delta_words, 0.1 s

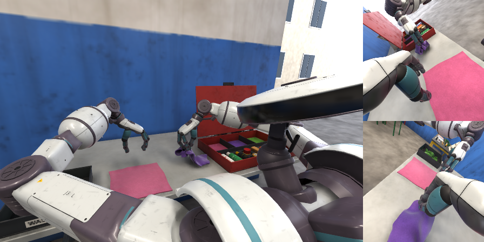R 40 419 904, 1 100 0, -91 1 -41, 0, tips 22 43 153, 30 54 152, 5 60 154. L -234 399 841, 0 100 0, -91 0 -42, 65, tips 21 -15 154, 30 -101 155, 6 -100 155. Base. Camera 1361, 1 28 96, 100 -2 0

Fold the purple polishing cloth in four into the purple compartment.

R left 17 down 12 near 10 tipaway 0 open 1t502523491i498489495m502492495 L right 0 close 1t500501500i500499500m500500500 B500500500
